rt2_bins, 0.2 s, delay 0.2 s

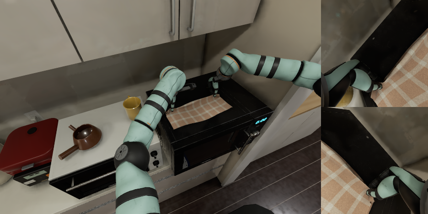R 582 -226 19, -27 0 -96, 96 0 -27, 0, tips 13 30 105, 18 41 105, 3 39 106. L 581 1 18, -27 0 -96, -96 0 27, 0, tips 11 -29 106, 18 -39 104, 3 -40 105. Camera 149 180 507, 67 -20 -71, -35 -93 -7

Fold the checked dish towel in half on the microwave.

0 127 128 128 128 128 128 255 128 128 128 128 128 128 128 128 128 127 128 128 128 128 128 255 128 128 128 128 128 128 128 128 128
